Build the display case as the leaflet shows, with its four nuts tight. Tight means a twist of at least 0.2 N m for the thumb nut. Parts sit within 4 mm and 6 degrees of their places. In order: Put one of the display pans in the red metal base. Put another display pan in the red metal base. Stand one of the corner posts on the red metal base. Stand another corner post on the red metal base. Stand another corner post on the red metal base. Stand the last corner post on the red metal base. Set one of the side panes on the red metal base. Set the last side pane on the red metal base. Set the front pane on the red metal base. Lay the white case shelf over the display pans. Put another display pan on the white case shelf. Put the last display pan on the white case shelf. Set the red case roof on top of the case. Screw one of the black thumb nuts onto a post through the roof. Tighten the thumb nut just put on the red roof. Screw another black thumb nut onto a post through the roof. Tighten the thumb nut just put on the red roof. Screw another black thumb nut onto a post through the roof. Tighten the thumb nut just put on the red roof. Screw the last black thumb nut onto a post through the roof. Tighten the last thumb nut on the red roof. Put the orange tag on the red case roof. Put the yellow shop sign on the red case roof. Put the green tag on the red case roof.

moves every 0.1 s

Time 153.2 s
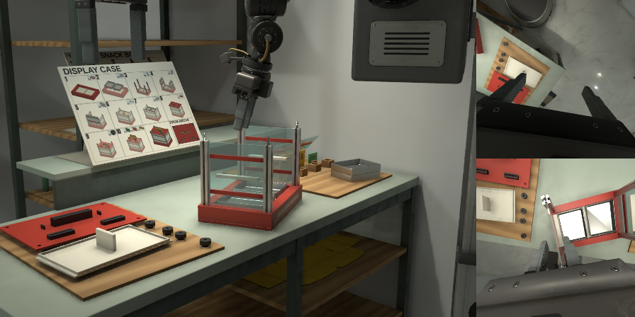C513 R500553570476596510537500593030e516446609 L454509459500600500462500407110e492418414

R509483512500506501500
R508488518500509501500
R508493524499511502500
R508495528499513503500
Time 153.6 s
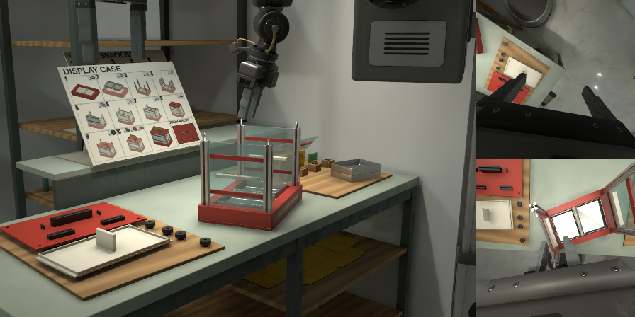C513 R504548578474596512549502587030e519441614 L454509459500600500462500407110e492418414

R509497533500515503500
R509499536500517503500
R510499538500518504500e513496523
R510499540499519504500e515496525
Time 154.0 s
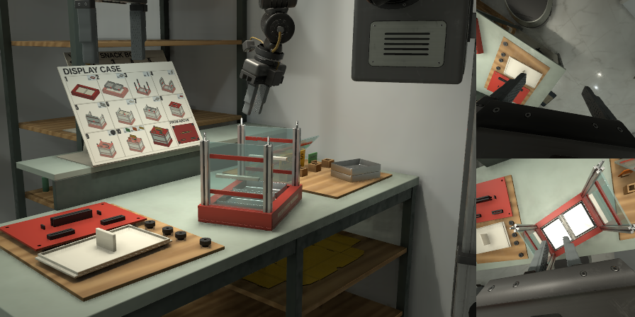C513 R508547592473595518568506573030e524440623 L454509459500600500462500407110e492418414

R510499540499519504500
R510499541500519503500
R510499540500518503500
R509498538500518504500
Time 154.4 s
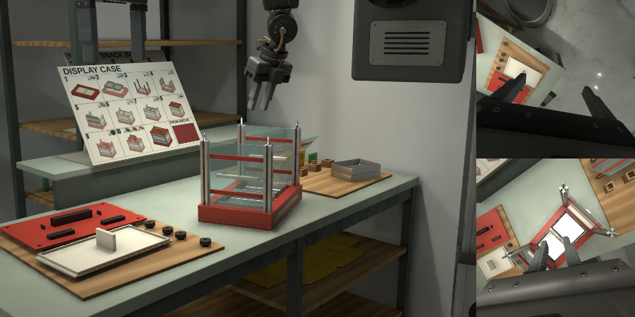C513 R511546608474594524584510554030e530439634 L454509459500600500462500407110e492418414

R509497537499518504500e522506530
R510497537500518504500e524508531
R510497538500519504500e525506530
R509497539500519504500e526502526
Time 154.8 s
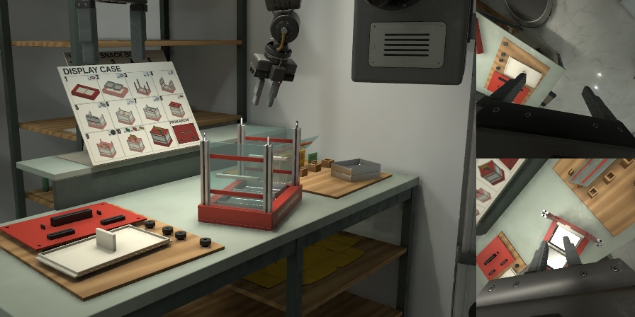C513 R515545623476592529594515531030e540442646 L454509459500600500462500407110e492418414

R509496539499518504500e527499525
R510497536499517503500e526500522
R507498523500511502500
hold
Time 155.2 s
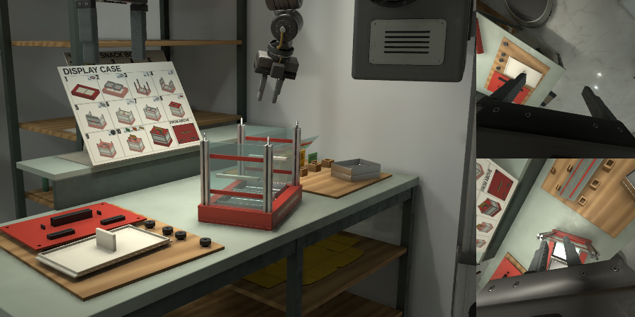C513 R519545634478592533597519512030e550442655 L454509459500600500462500407110e492418414

hold
hold
hold
hold
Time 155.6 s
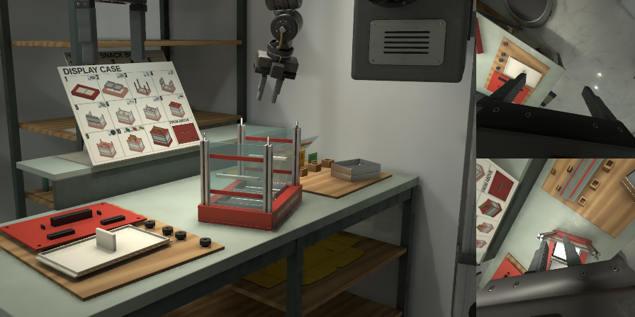C513 R518544634478592533597519512030e550442654 L454509459500600500462500407110e492418414

R505500516500507502500
R509501530500514504500
R511504536500517505500
R512507533500516506500
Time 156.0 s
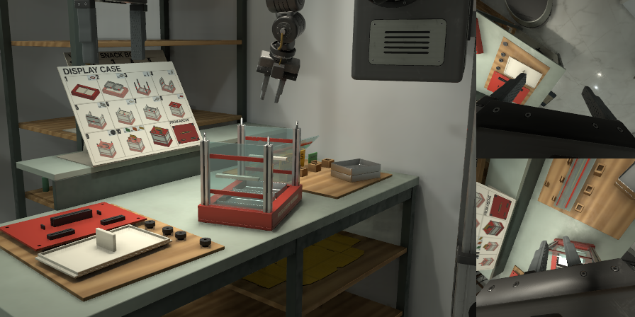C513 R521545645479591537597524495030e556444660 L454509459500600500462500407110e492418414

R513509530501515507500
R515511528502515507500
R516512527503515507500e515512510
R517513525503514508500e514512509
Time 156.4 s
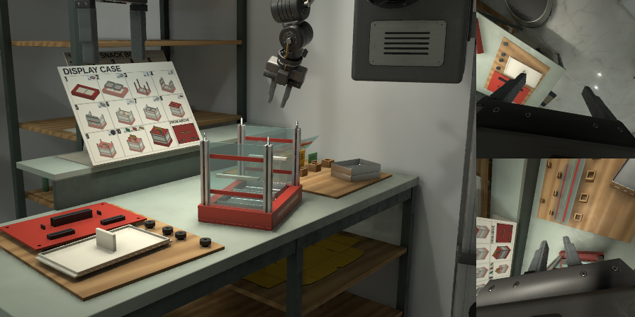C513 R527550656479588543591534476030e564449665 L454509459500600500462500407110e492418414

R516514524503513509500e515518511
R516516522504511509500e516527513
R516520521504511509500e514530512
R516522519504510509500
